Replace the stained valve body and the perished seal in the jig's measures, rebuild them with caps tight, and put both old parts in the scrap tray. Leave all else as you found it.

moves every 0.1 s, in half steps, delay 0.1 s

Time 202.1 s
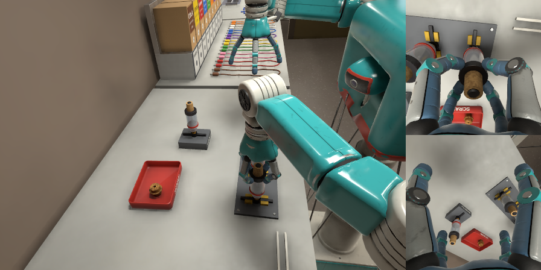C538 R533575433500600500483500401126t500427623i572500623m500572623r428500623e559550494 L522610350501600500562500422038t500526622i526500622m500474623r474500623e553564285

Lt500508500i508500500m500492500r492500500
Lt500507501i507500501
Li506500501
Lm500497500r497500500
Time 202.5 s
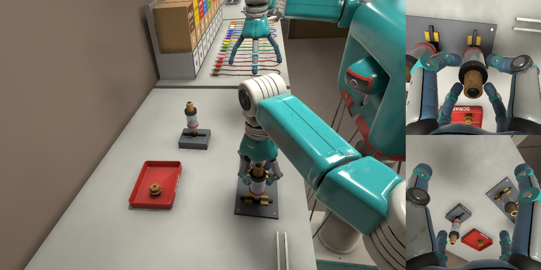C538 R533575433500600500483500401126t500427623i572500623m500572623r428500623e559550494 L522610350501600500562500422053t500533623i533500623m500467623r467500623e553564285

Lt500501500
Lt500501500
L502496500500498502500
L502496500500490502500
L502496500500478500500e500492498
L502496498500462500500
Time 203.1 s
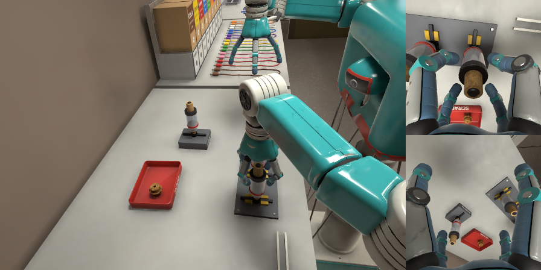C538 R533575433500600500483500401126t500427623i572500623m500572623r428500623e559550494 L522610350500600500566500425055t500534623i534500623m500466623r466500623e553563285

L500494498500448500500
L502494498500436500500
L502496500500424500500
L502496500500408500500
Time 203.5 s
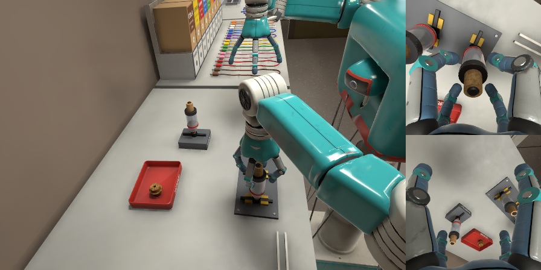C538 R533575433500600500483500401126t500427623i572500623m500572623r428500623e559550494 L522610350500600500591500459055t500534623i534500623m500466623r466500623e553563285

L502496500500398500500
L502496500500392500500
L502496500500392500500
L502498500500392500500
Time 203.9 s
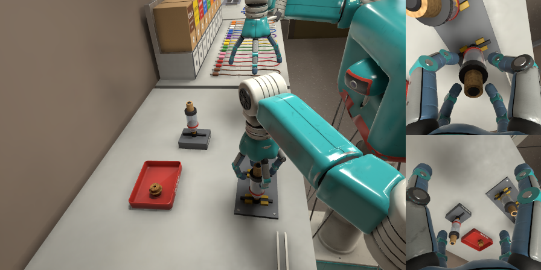C538 R533575433500600500483500401126t500427623i572500623m500572623r428500623e559550494 L522610350500600500595500533055t500534623i534500623m500466623r466500623e553563285

L502498498500392500500
L502498498500390502500
L502496500500390502500
L502496500500392500500
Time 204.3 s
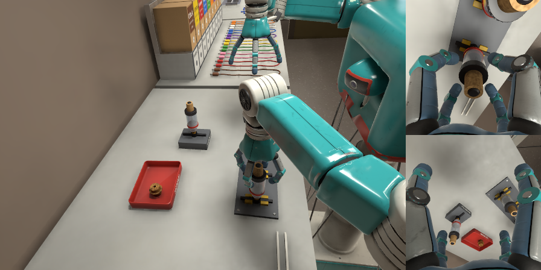C538 R533575433500600500483500401126t500427623i572500623m500572623r428500623e559550494 L522610350500600500542500591055t500534623i534500623m500466623r466500623e553563285

L502496500500392500500
L502496500500392500500e500492500
L502496500500392500500
L502496498500390500500
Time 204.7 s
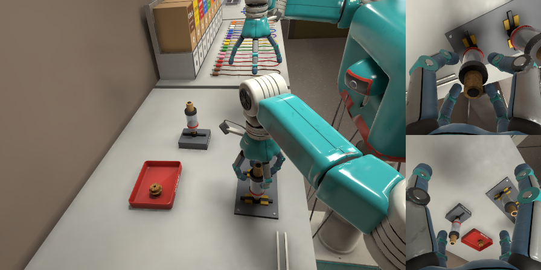C538 R533575433500600500483500401126t500427623i572500623m500572623r428500623e559550494 L522610350500600500464500593055t500534623i534500623m500466623r466500623e553562285

L502498498500390500500
L500496500500392500500
L500496500500392500500
L502496500500392500500
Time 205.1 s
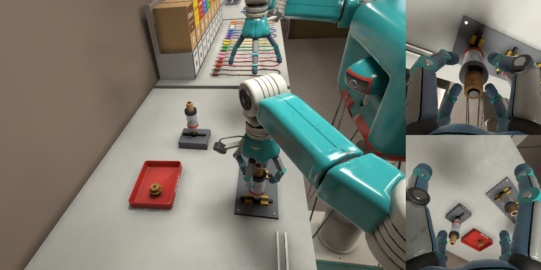C538 R533575433500600500483500401126t500427623i572500623m500572623r428500623e559550494 L522610350500600500408500538055t500534623i534500623m500466623r466500623e553563285

L502496500498390500500
L502496498498390500500
L500496498500392500500
L500496498500392502500
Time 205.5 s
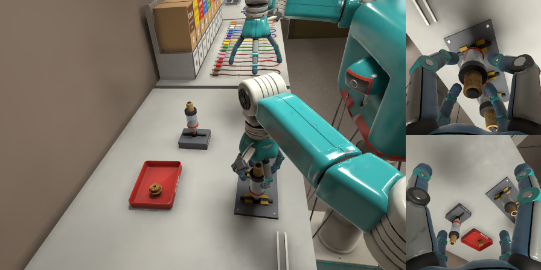C538 R533575433500600500483500401126t500427623i572500623m500572623r428500623e559550494 L522610350501600500409500459055t500534623i534500623m500466623r466500623e553563285

L500496500500394500500
L502498500500402500500e500494500
L502498500500414500500
L502496500500430500500
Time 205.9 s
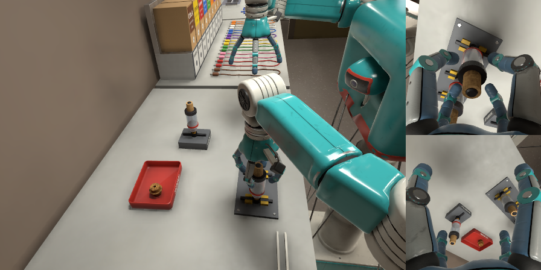C538 R533575433500600500483500401126t500427623i572500623m500572623r428500623e559550494 L522610350500600500461500408055t500534623i534500623m500466623r466500623e553562285

L504496501500442500500
L504496501500456500500
L502494498500468500500
L502494498500484500500
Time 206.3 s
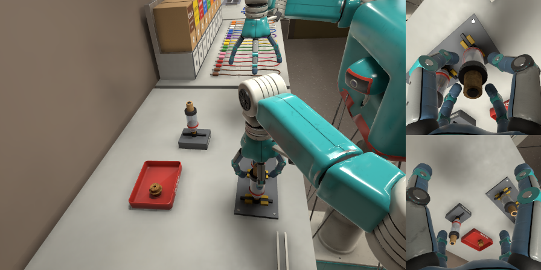C538 R533575433500600500483500401126t500427623i572500623m500572623r428500623e559550494 L522610350500600500499500400055t500534623i534500623m500466623r466500623e553562285

hold
L502496500500500500500
hold
Lt500496500i496500500m500504500r503500500
Lt500488500i488500500m500511500r511500500
Lt500488500i488500500m500511500
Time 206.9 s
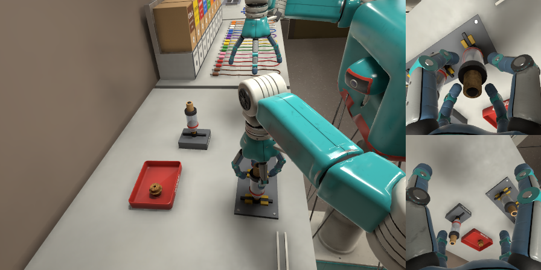C538 R533575433500600500483500401126t500427623i572500623m500572623r428500623e559550494 L522610350501600500504500400051t500532623i532500623m500467623r467500623e553562285

Lt500490500i489500500m500511500r511500500
Li494500500m500505500r504500500
Lt500498499i497500499m500502499r501500500
Lt500485493i478500489m500521490r519500491
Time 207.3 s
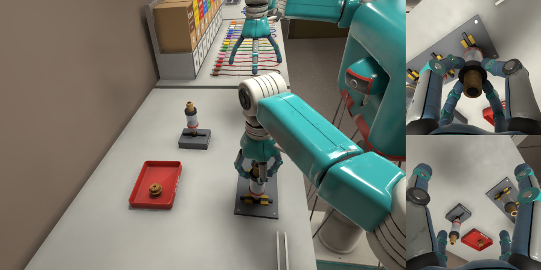C538 R533575433500600500483500401126t500427623i572500623m500572623r428500623e559550494 L522609350501600500504500400035t500523624i524500624m500475624r475500623e553562285

Lt500474484i463500475m500536476r535500477
Lt500467477i457500463m500543465r542500466
L502496500t500467476i457500462m500543464r542500465
Li457500463
Lm500543465
hold
L502496500
hold
L502498500500502500500
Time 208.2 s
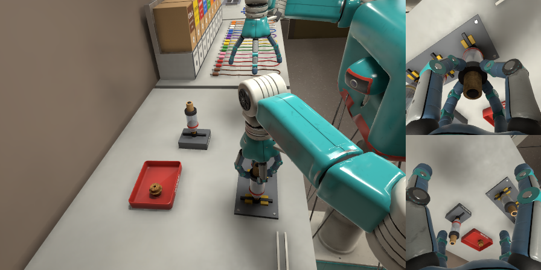C538 R533575433500600500483500401126t500427623i572500623m500572623r428500623e559550494 L522610350501600500504500400031t500521622i522500622m500476622r477500622e553562285

L502498500500510500500
L502498500500520500500
L502498500500534500500
L502498498500544500500
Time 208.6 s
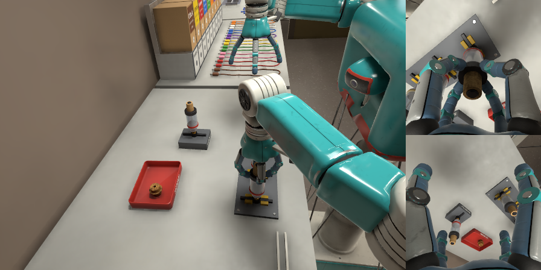C538 R533575433500600500483500401126t500427623i572500623m500572623r428500623e559550494 L522610350501600500489500401031t500521622i522500622m500476622r477500622e553562285

L502498498500556500500
L502498498500570500500
L502498500500582500500
L502498500500592500500
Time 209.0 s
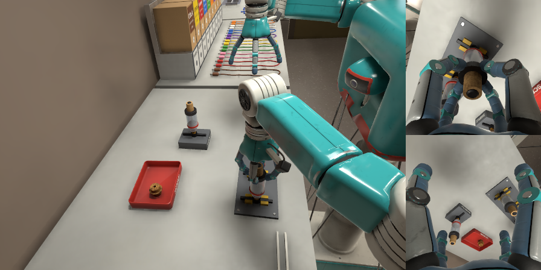C538 R533575433500600500483500401126t500427623i572500623m500572623r428500623e559550494 L522610350500600499443500418031t500521622i522500622m500476622r477500622e553562285

L502498500500596500500
L502498498500596500500
L502498498500596500500
L502496498500598500500
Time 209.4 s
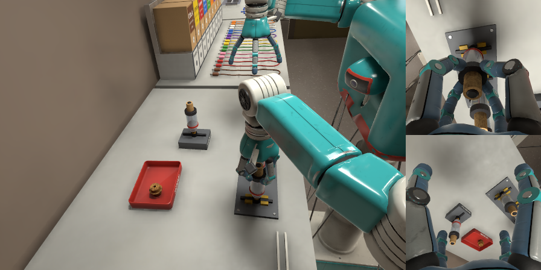C538 R533575433500600500483500401126t500427623i572500623m500572623r428500623e559550494 L522610350500600499403500475031t500521622i522500622m500476622r477500622e553563285

L502496500500598500500
L502498500500598500500
L504498501500598500500
L504496501500596500500
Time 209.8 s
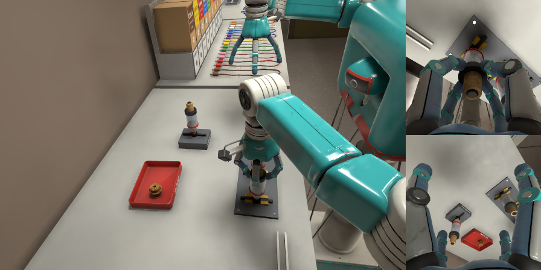C538 R533575433500600500483500401126t500427623i572500623m500572623r428500623e559550494 L522610350500600499411500546031t500521622i522500622m500476622r477500622e553563285

L504498501500596500500
L502498498500598500500
L502496498500598500500
L502496498500594500500e500494500
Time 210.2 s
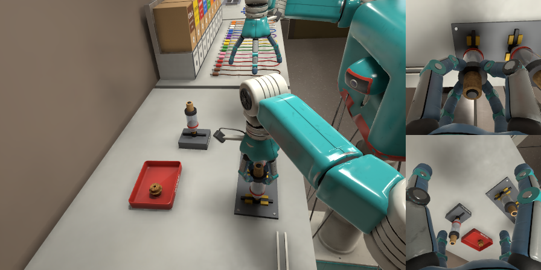C538 R533575433500600500483500401126t500427623i572500623m500572623r428500623e559550494 L522610350499600500464500593031t500521622i522500622m500476622r477500622e553563285

L502498500500586500500
L502496500500576500500
L502496498500564500500
L502496498500552500500
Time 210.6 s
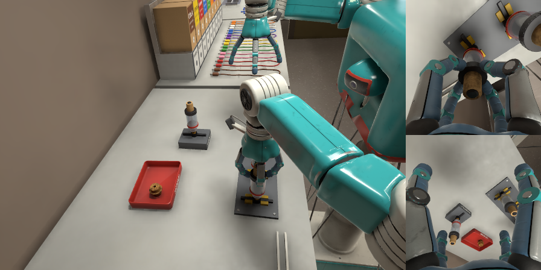C538 R533575433500600500483500401126t500427623i572500623m500572623r428500623e559550494 L522610350500600500520500598031t500521622i522500622m500476622r477500622e553563284

L500496500500540500500
L500496500500528500500
L500496500500514500500
hold
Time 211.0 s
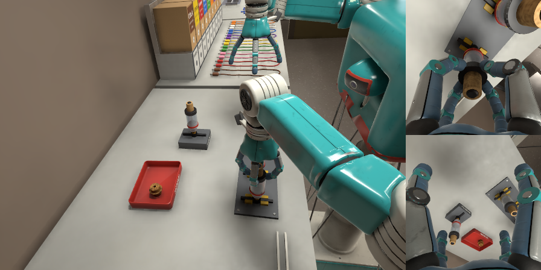C538 R533575433500600500483500401126t500427623i572500623m500572623r428500623e559550494 L522610350500600501540500591031t500521622i522500622m500476622r477500622e553563284

hold
L502496498500508500500
L502496498500518500500
L502496498500526500500i457499464m500544464r542499466
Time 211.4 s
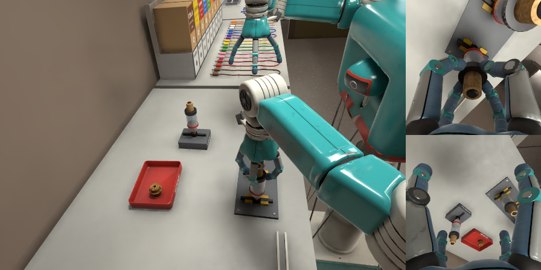C538 R533575433500600500483500401126t500427623i572500623m500572623r428500623e559550494 L522610350500600501546499589031t500521622i522500622m500476622r477500622e553563284

L502496500498534502500
L502498500498546502500
L502498498500554500500
L502496498500556500500
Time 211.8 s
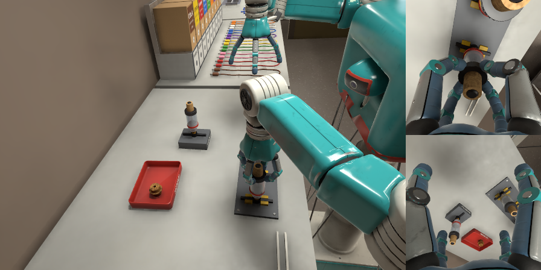C538 R533575433500600500483500401126t500427623i572500623m500572623r428500623e559550494 L522610350500600500572500570031t500521622i522500622m500476622r477500622e553563284

L502496498500556500500
L502496498500556500500i457499464r542499466
L502496498500554500500i457499464r542499466
L500496500500548500500i457499464r542499466
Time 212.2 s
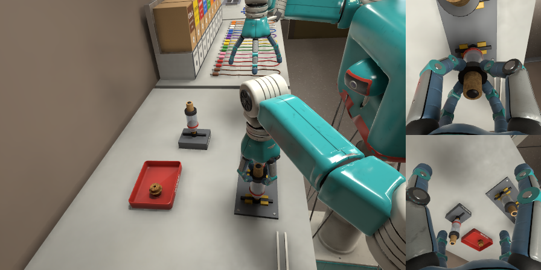C538 R533575433500600500483500401126t500427623i572500623m500572623r428500623e559550494 L523610350500600501594500535031t500521622i522500622m500476622r477500622e554563284

L500496500500540500500i457499464r542499466
L500496500498530502500t500468477i457499464r542499466
L502496498498522502500i457499464r542499466
L502494498500512500500i457499464r542499466
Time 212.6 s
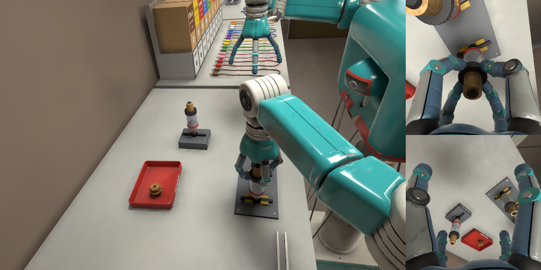C538 R533575433500600500483500401126t500427623i572500623m500572623r428500623e559550494 L522610350500600500599500511031t500521622i522500622m500476622r477500622e553564284

Li457499464r542498466
Li457498464r542498466
L502496500i457498464r542498466
L502496500500502500500i457498464r542498466
L502496500500514500500i457498464r542498466
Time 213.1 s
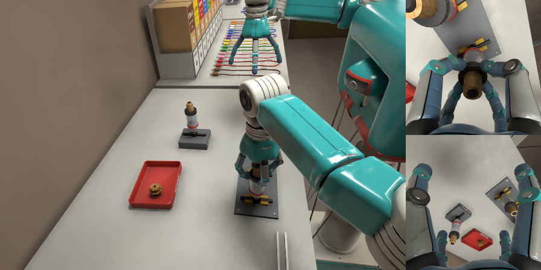C538 R533575433500600500483500401126t500427623i572500623m500572623r428500623e559550494 L522610350500600501600500510031t500521622i522500622m500476622r477500622e554564284

L500496500500528502500i457498464r542498466
L500496500498546502500i457498464r542498466
L502496500498560500500i457498464r542498466e497494504
L502496500500566500500i457498465r542498466
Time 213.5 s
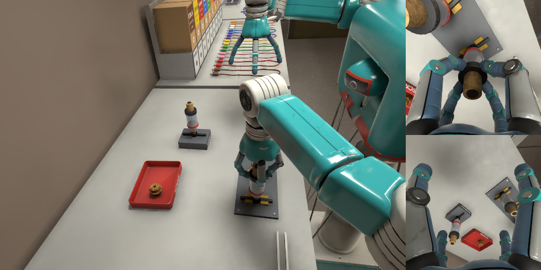C538 R533575433500600500483500401126t500427623i572500623m500572623r428500623e559550494 L522610350500600500599500484031t500521622i522500622m500476622r477500622e553563285

L500496500500566500500i457498465r542498466
L502496500500568500500i457498465r542498466
L502496500500566500500i457498464r542498466
L502496500500554502500i457498464r542498466
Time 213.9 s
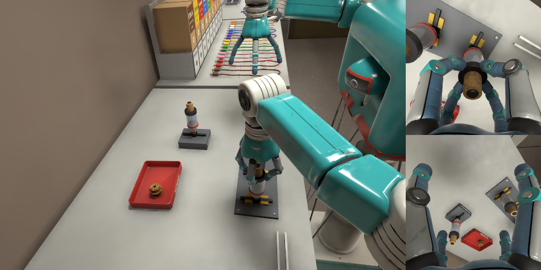C538 R533575433500600500483500401126t500427623i572500623m500572623r428500623e559550494 L522610350501600500579499439031t500521622i522500622m500476622r477500622e553563285

L502496500500538502500i457498465r542498466
L502496500500520500500i457498465r542498466
Li457498465r542498466
Li457498465r542498466
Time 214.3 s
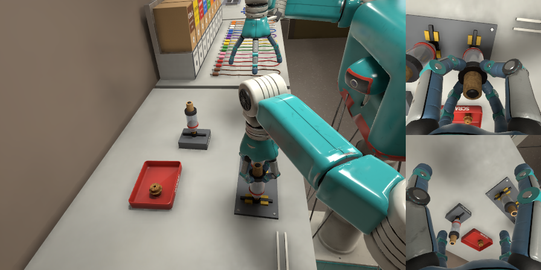C538 R533575433500600500483500401126t500427623i572500623m500572623r428500623e559550494 L522610350501600500562500422031t500521622i522500622m500476622r477500622e553563285

Li457498465r542498466
Lt500475485i464498476m500537476r535498477
Lt500491496i486499494m500515494r514499494
Lt500501500i501500500m500499500r499500500
Lt500502500i502500500m500498500r498500500
Lt500502500i502500500m500497500r498500500
Lt500503500i503500500m500497500r497500500
Lt500511500i510500500m500491500r490500500
Lt500510500m500493500r491500501
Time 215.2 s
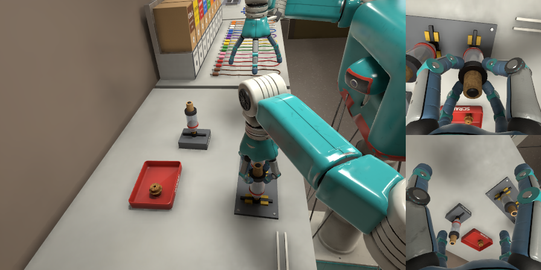C538 R533575433500600500483500401126t500427623i572500623m500572623r428500623e559550494 L522610350501600500563500422041t500526623i527500623m500472623r473500622e553563285

Lr494500501
Lt500502500i503500500
hold
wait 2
L502496498500490500500
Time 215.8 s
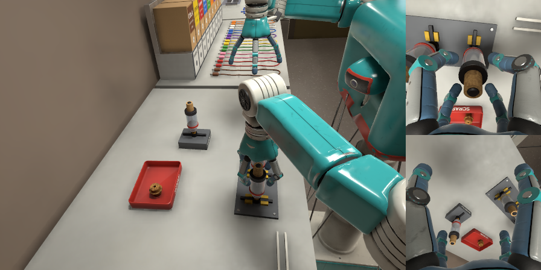C538 R533575433500600500483500401126t500427623i572500623m500572623r428500623e559550494 L522610350501600500563500422056t500535623i535500623m500466623r466500623e553563285

L502498498500476500500
L502498498500462500500
L502496500500450502500
L502496500500436502500
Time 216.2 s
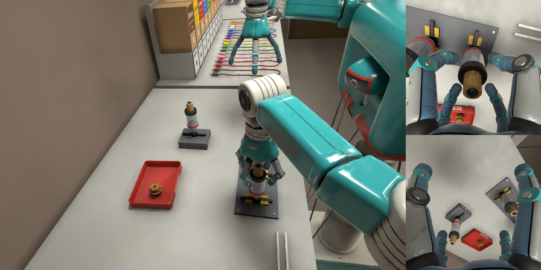C538 R533575433500600500483500401126t500427623i572500623m500572623r428500623e559550494 L522610350501600500578500437056t500535623i535500623m500466623r466500623e553563285

L502496500500424500500
L502496500500408500500
L502496500500398500500
L502496500500392500500
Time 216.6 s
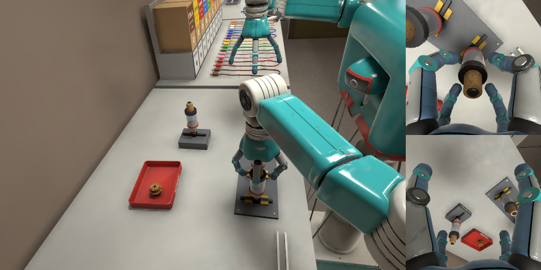C538 R533575433500600500483500401126t500427623i572500623m500572623r428500623e559550494 L522610350500600500600500493056t500535623i535500623m500466623r466500623e553564285

L502496498502390500500e503494496
L502496498500392500500
L502496498500392500500
L502496500500392500500
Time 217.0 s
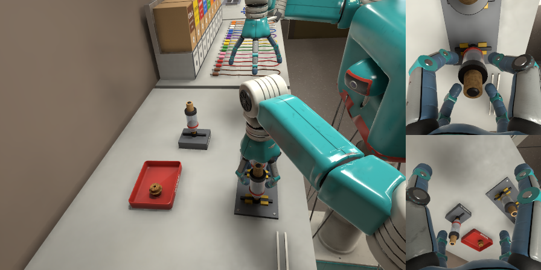C538 R533575433500600500483500401126t500427623i572500623m500572623r428500623e559550494 L522610350500600500574500567056t500535623i535500623m500466623r466500623e553563284

L502496500500392500500
L502496500500392500500
L502496500500390502500
L502496500500390500500
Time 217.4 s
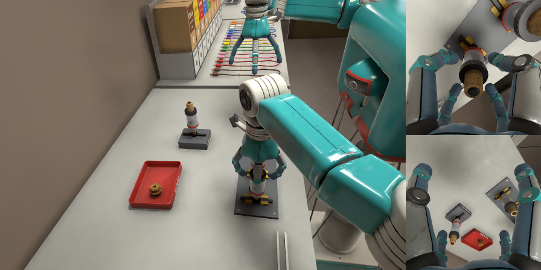C538 R533575433500600500483500401126t500427623i572500623m500572623r428500623e559550494 L522610350500600500503500600056t500535623i535500623m500466623r466500623e553563284

L502496500500392500500
L502496500500392500500
L502496500500392500500
L502496500500390500500
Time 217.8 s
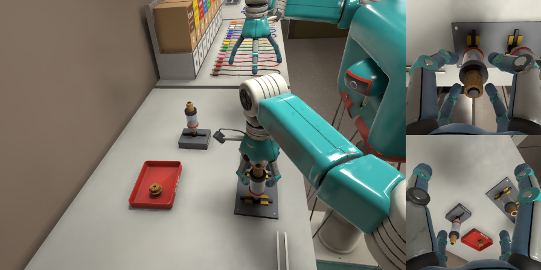C538 R533575433500600500483500401126t500427623i572500623m500572623r428500623e559550494 L522610350500600500430500572056t500535623i535500623m500466623r466500623e553563285

L502496500500390500500e500492500
L502496500500392500500
L502496500500392500500
L502498500500392500500
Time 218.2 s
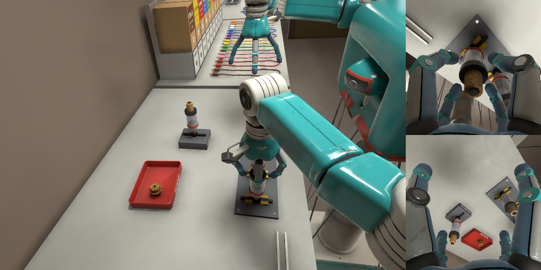C538 R533575433500600500483500401126t500427623i572500623m500572623r428500623e559550494 L522610350500600500400500499056t500535623i535500623m500466623r466500623e553562285

L500496500500392500500
L500496500500392500500
L502496498500392500500
L502498498500402500500
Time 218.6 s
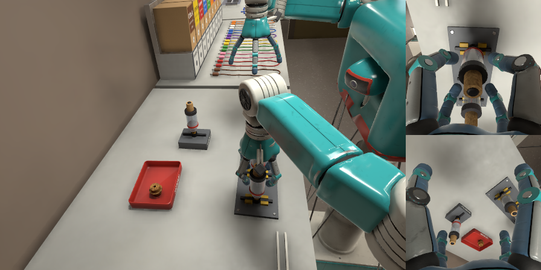C538 R533575433500600500483500401126t500427623i572500623m500572623r428500623e559550494 L522610350500600500431500427056t500535623i535500623m500466623r466500623e553562285

L502498498500414500500
L502496500500428500500
L502496500500442500500
L502496500500458500500
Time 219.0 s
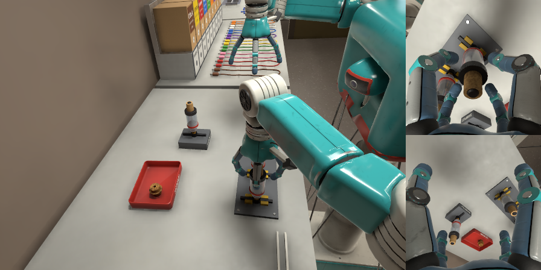C538 R533575433500600500483500401126t500427623i572500623m500572623r428500623e559550494 L522610350500600500485500401056t500535623i535500623m500466623r466500623e553562285

L502496500500470500500
L502496500500484500500
L502496498500494500500
hold
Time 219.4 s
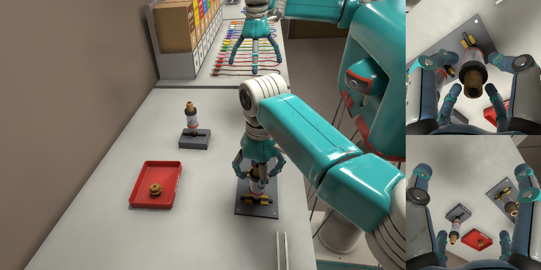C538 R533575433500600500483500401126t500427623i572500623m500572623r428500623e559550494 L522610350500600500504500400056t500535623i535500623m500466623r466500623e553562285

hold
Lt500496500i496500500m500504500r505500500
Lt500489500i488500500m500511500r512500500
Lt500489500i488500500m500511500r513500500
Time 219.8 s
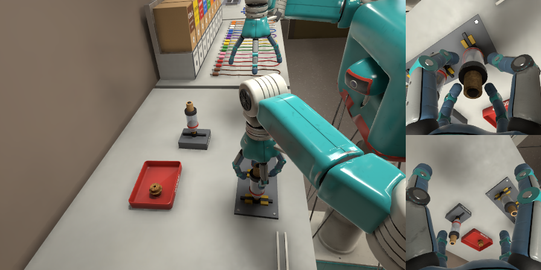C538 R533575433500600500483500401126t500427623i572500623m500572623r428500623e559550494 L522610350500600500504500400047t500530623i531500623m500469623r470500624e553562284

L500496500t500489500i488500500m500511500r508500500
Lt500495500i494500499m500505500r501500499
Lt500494497i489500495m500510496r512500495
L502498500t500481489i471500483m500529483r531500482
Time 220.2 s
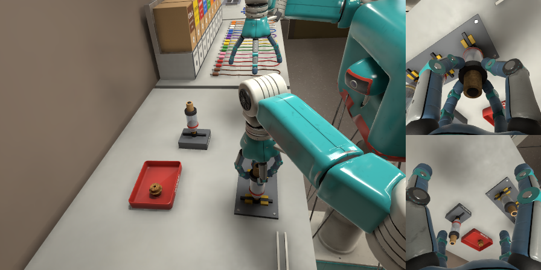C538 R533575433500600500483500401126t500427623i572500623m500572623r428500623e559550494 L522610350500600500504500400035t500523624i524500624m500475624r475500623e553562285

Lt500470480i459500468m500541468r543500467
Lt500468477i457500463m500543464r545500462
Lr544500463
Lt500469478i457500464
